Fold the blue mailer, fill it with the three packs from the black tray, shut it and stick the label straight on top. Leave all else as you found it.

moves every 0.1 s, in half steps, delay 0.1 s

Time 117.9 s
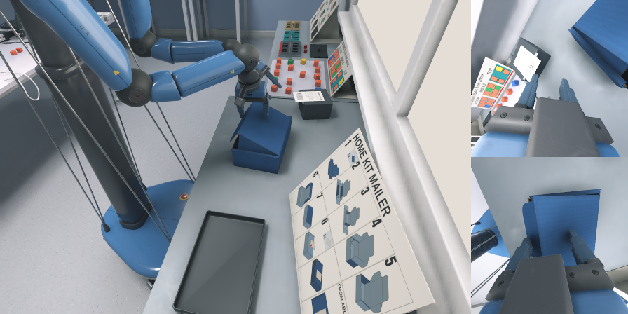C543 R510645453511598518597493478076e431591411 L532646490563575479423557472045e416597504

L483514462495546544500
L483512465494544542500
L483512465495544544500
L483512467495544544500
L481510469495544544500
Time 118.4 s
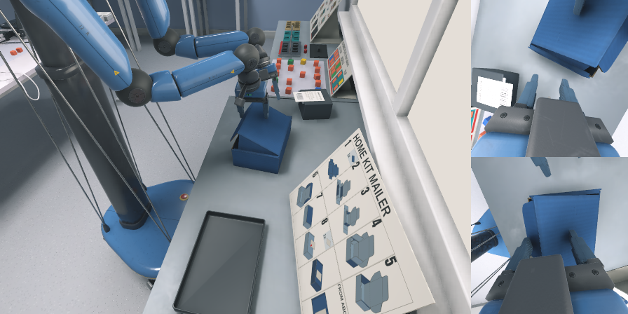C543 R510645453511598518597493478076e431591411 L528650480515589457403521509045e439595504

L481508472495544544500
L484512475498532531500
L488522476
L493526482
L496522493
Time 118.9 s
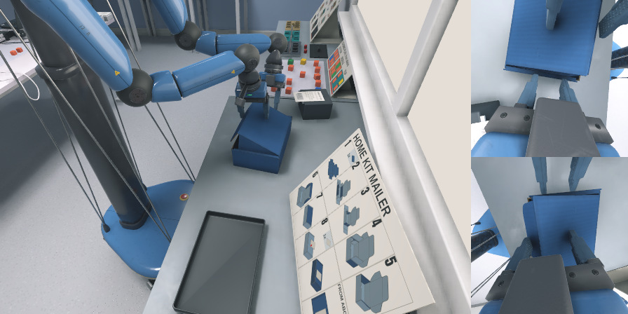C543 R511645453511598518597494478076e431591411 L524655473486588455405500531045e453591503

R503498497500506497500 L499514498
R512498495499516496500 L500508500
R516494494498514494500 L500508500
R519490494498506491500
R520490496498502491500
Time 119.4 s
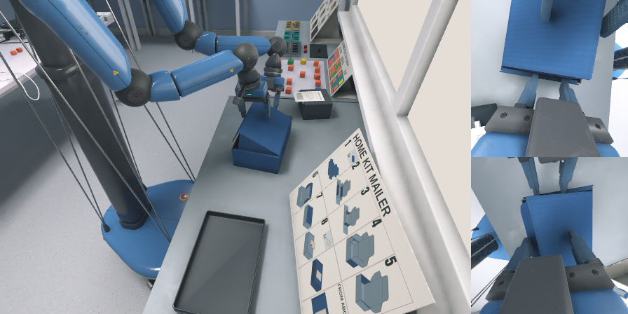C543 R512644452515597516595490470077e430591411 L524656473486588455405500530045e454591503

R520490496498500491500
R517492496499500493500
R512496498
R507500499
hold
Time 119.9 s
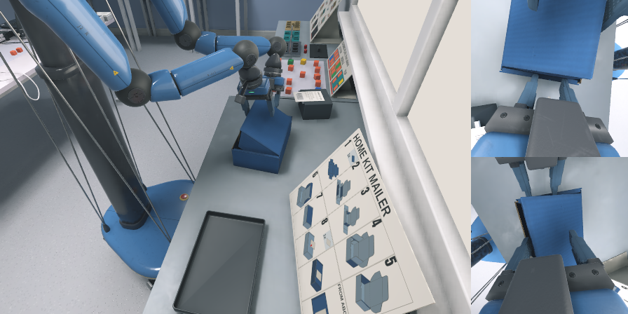C543 R515642451520597515594485470077e431591411 L524656473486588455405500530045e454591503

R506502500
hold
hold
R500516503501500502500
R495532504501500504500
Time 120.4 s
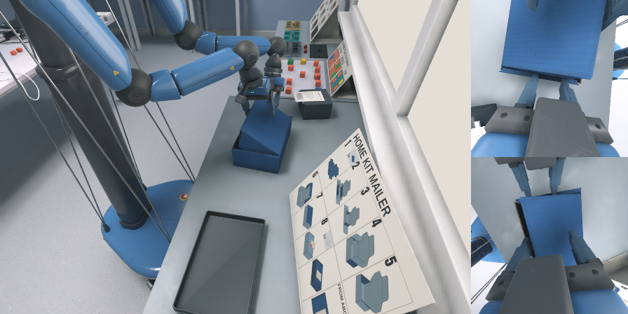C543 R516642451520597515594485470077e431591411 L524656473486588455405500530045e454591503

R495534504499500496500
R497528503497500487500
R494520502498500488500
R496514501
R493512501501500507500
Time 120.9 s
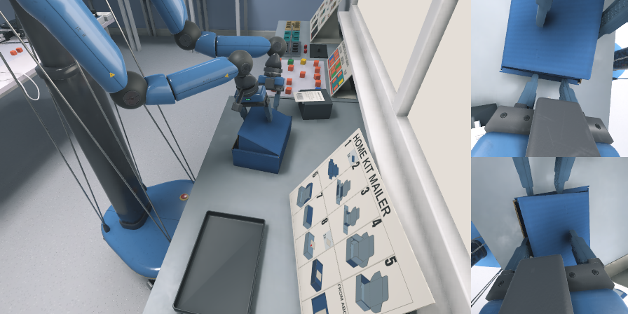C543 R514649452525596514593480470077e427593410 L524656473486588455405500530045e454591503

R488512502504500517500
R478514505506500519500
R468516509503500516500
R465520511499500511500
R468522512495500507500
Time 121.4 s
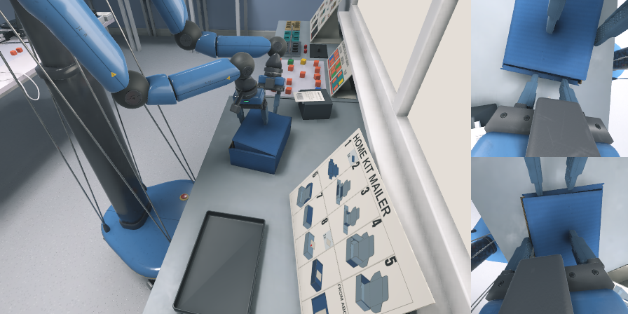C543 R509652453515598516595490469077e428592410 L524656473485588455405500531045e454591503

R474524509494500502500
R483524504497500500500
R490520503500500500500
R496516501
hold
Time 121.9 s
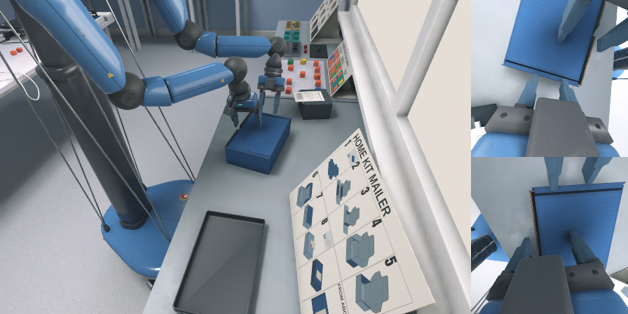C543 R505656455517598513594488469076e425593410 L524656473486588455405500530045e454591503

hold
hold
R496496501 L501492504
R496480498 L506480513502498496500
R502464490503500503500 L522476529506488476500
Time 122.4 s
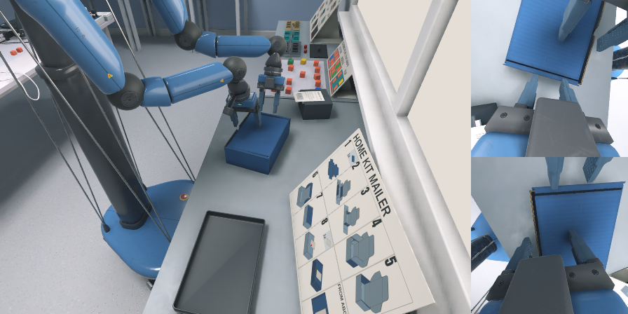C543 R505655455516598513595489470076e424593410 L525654474487589455405501530045e453592503

R502460477503502503460 L532480541513478457519
R502472459503504503460 L535482544517474446500
R504488444503504503460 L538484541516474445500
R506494437504504505500 L540488537516472445500
R511496436504506505460 L544490536516472445500
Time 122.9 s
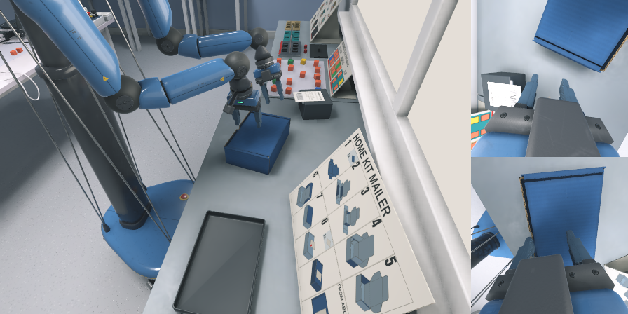C543 R506648442513598516594493466052e423594406 L534649486538588471410543511059e432597504

R512496437501506504472 L548488541516474445500
R509496437501506504500 L552486545516472445500
R508494438504506505500 L554486548516472445500
R508496438504504505500 L552486548516474447500
R509496437503504503500 L532490528508486467500
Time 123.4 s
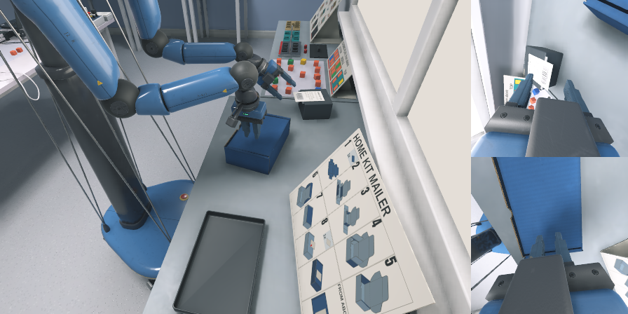C543 R508647425510598518592498461024e424594402 L549646498581559498441581500064e423597504

R509496440501506504500 L511498507502496487500
R506498464
R502500487
L498500501
hold
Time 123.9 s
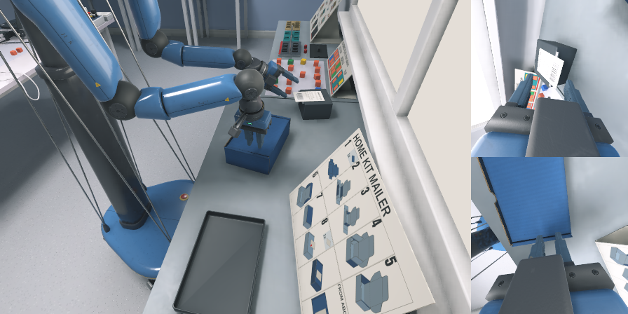C543 R510647416508598519591500459024e425594400 L550645499584554500446584500064e422597504

hold
hold
L524516500
L544530502500498500500
L542526503
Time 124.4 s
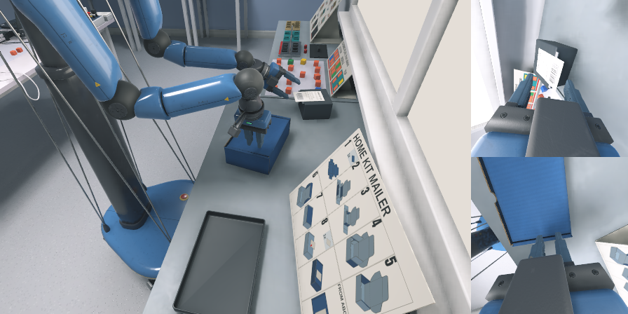C543 R510646416508598519591500459024e425594400 L555649499584554500446584500064e428597503

L528518502
L517508501
L507502499500500500460
L502500499500500500460
L500500500500500500460
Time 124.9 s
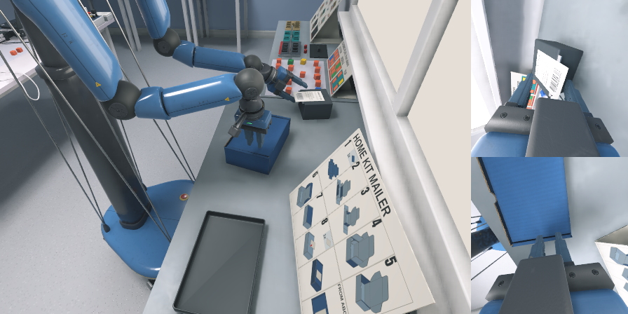C543 R510647416508598519591500459024e425594400 L559651499584554500446584500063e434596503

hold
L500500500500500500460
L500500500500500500466
hold
hold
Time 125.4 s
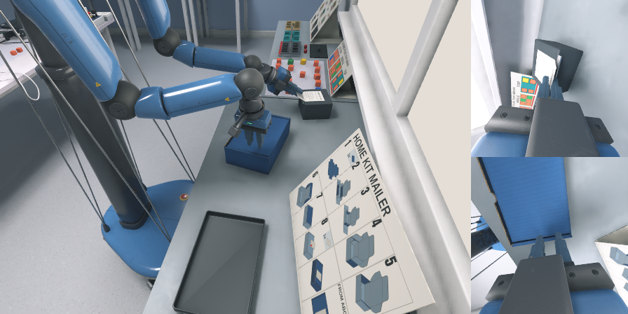C543 R510647416508598519591500459024e425594400 L559652499584555500445584500000e434596503

L500494500
L500492500
L498486501
L498470501
L496452501
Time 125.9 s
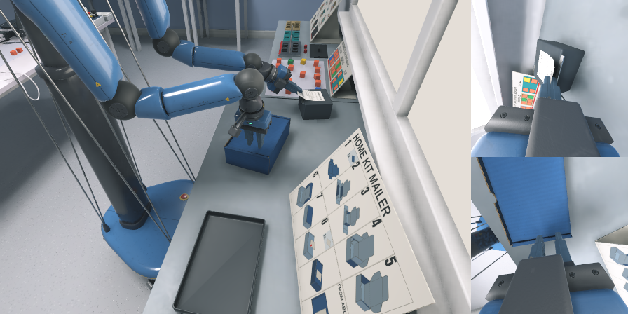C543 R510647416508598519591500459024e425594400 L559648500584555500445584500000e432597503

L488424502
L476406502
L448422492500508503500
L421450475502516506500
L413472456502520509500
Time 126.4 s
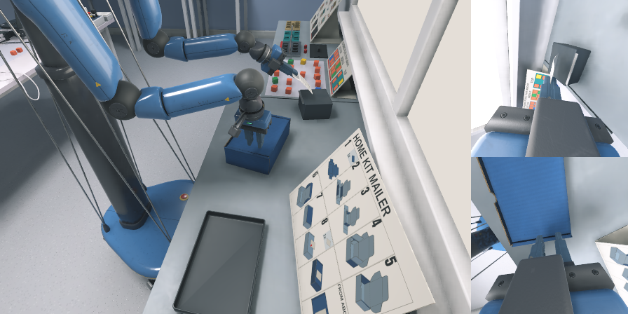C543 R510647416508598519591500459024e425594400 L548628497582557496444582504000e419597504

R498498501 L417486437502522509500
L432496414502522509500
L444504395502522509500
L451508387501524510500
L452510386501524510500
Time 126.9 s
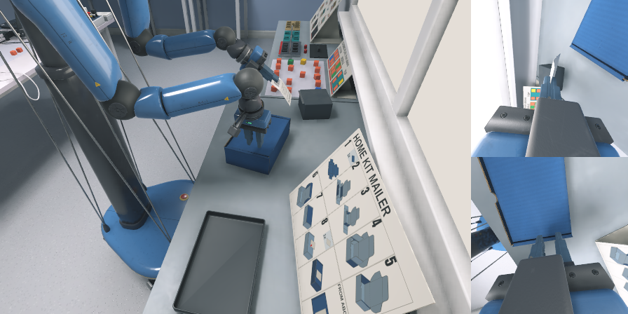C543 R510646417508598519591500459024e425594400 L529627473575563481439577517000e409596507

L454510387501522510500
L452508386501522507500
L445514392500516506500
L442518405500508503500
L461514442
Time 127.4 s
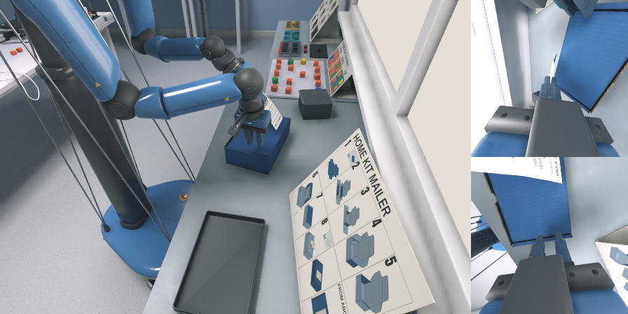C543 R510646417508598519591500459024e425594400 L515630444568568471438573528000e413597510

L485506479498502501500
hold
hold
hold
L500500500
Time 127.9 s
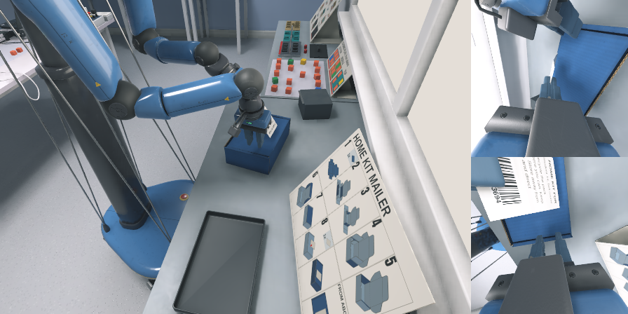C543 R510646417508598519591500459024e425594400 L513631442567568470438573528000e413597511

hold
L502500499
hold
hold
hold
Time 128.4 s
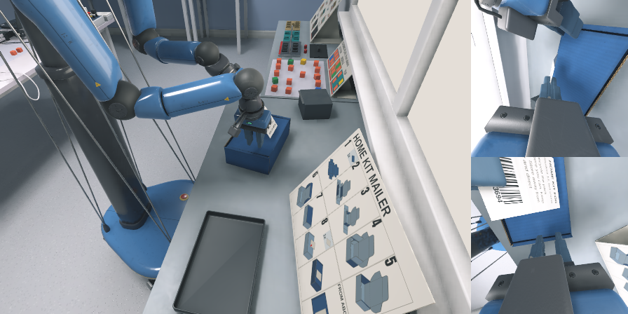C543 R510646417508598519591500459024e425594400 L514631442567568470438573528000e413597510

L500516506
L499530511500502500500
L493528511
L488520508
L485518507
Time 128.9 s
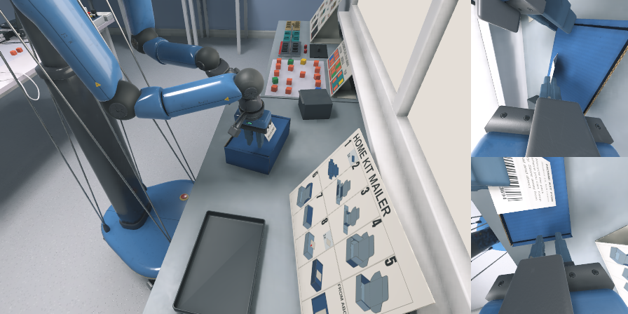C543 R510646417508598519591500459024e425594400 L512637444567568469438573528000e411596512

R501500504 L484520509
R510504531495500504500 L481526508
R522510560492500506500 L481534508
R528512573490500506500 L485538510
R528510573488500508500 L491538508
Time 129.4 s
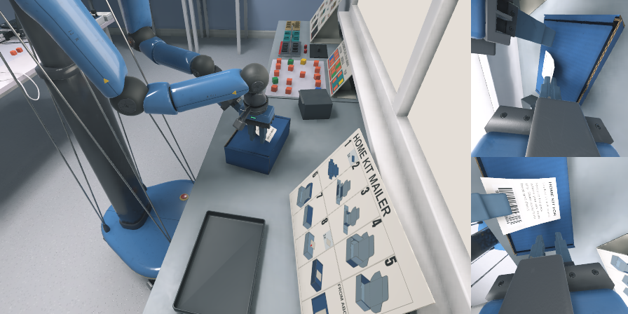C543 R514649427505599513591501459024e433591404 L508645446567568470438573528000e408596515

R527510572489500509500 L493532504
R525512566491500508500 L493522501
R514516541 L497514500
R503522513498500501500 L499510498
R497522500500500500500 L499504498
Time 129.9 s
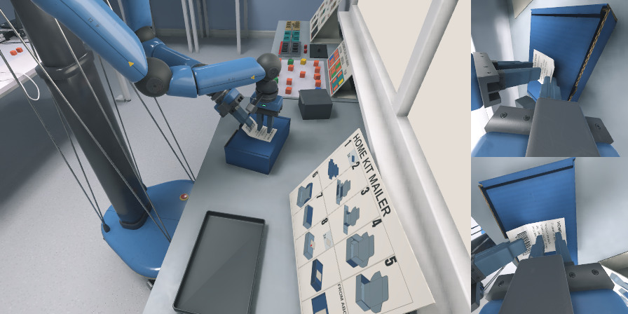C543 R519653441499600506591504459024e444585412 L507651447567568469438573528000e408595515

R499516498 L499502498500500500515
R500510500 L500500500
hold
hold
hold
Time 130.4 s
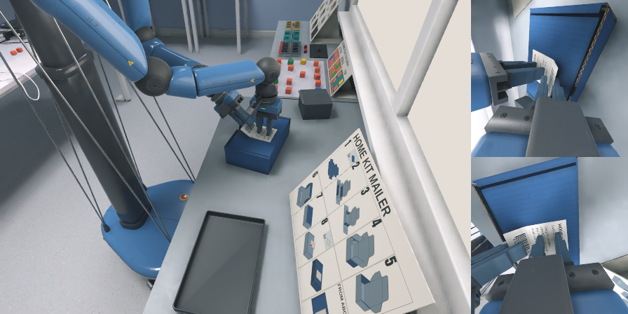C543 R519655441499600506591503459024e444585412 L507651447567568470438573528015e408595515

hold
hold
L500500500
L498498501
L495492507
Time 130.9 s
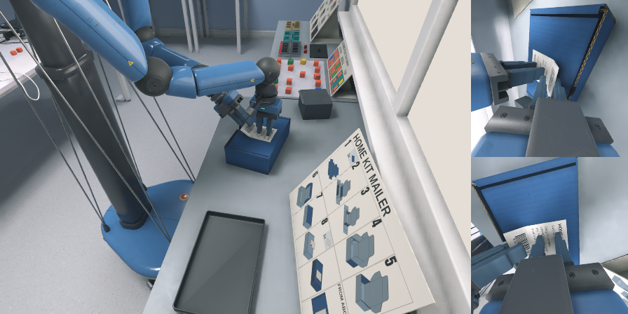C543 R519655441499600506591503458024e444585412 L506651447567568469438573528015e407595515

L490486513
L486478527
R500504500 L487472543500500500540
R497496500 L502472564500500500540
R490484503 L521476580501500502540
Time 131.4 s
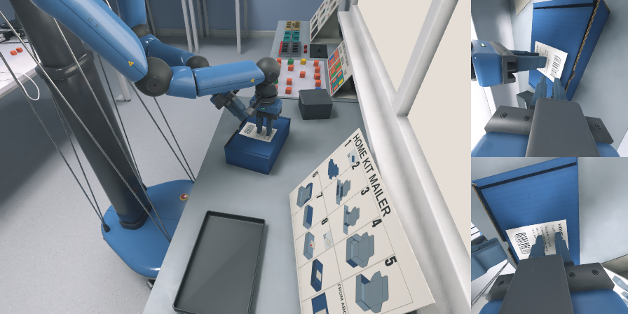C543 R518654441499600506591503459024e444585412 L504645457566568469438573528015e399593519

R466484516 L541480578502500509540
R443496525 L557482570504502517540
R457508518 L567482564507504520537
R485514505 L572482560507504520500
R503516500 L575486560505502522500
